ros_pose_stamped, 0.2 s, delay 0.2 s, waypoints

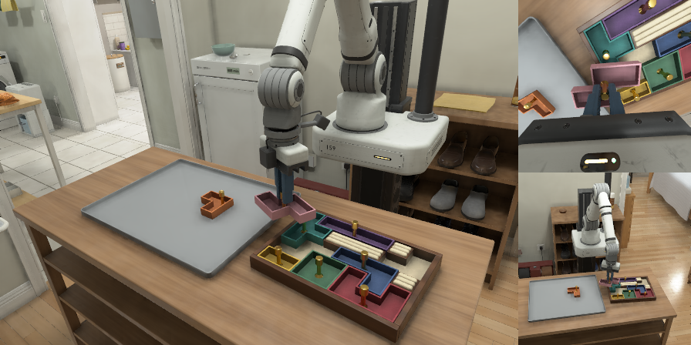R 560 39 979, 0 0 -100, 45 89 0, 12. Base. Camera 1131 409 1378, -71 -54 -45, -58 81 -6
pose: {position: {x: 0.5604, y: 0.0390, z: 0.9789}, orientation: {x: 0.232, y: 0.973, z: 0.001, w: 0.002}}
gripper: {position: 0.0125}
base: {forward: 0.0000, left: 0.0000, turn_left: 0.000}

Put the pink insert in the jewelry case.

pose: {position: {x: 0.5760, y: 0.0748, z: 0.9791}, orientation: {x: 0.091, y: 0.996, z: 0.004, w: 0.002}}
gripper: {position: 0.0065}
base: {forward: -0.0002, left: 0.0001, turn_left: 0.001}
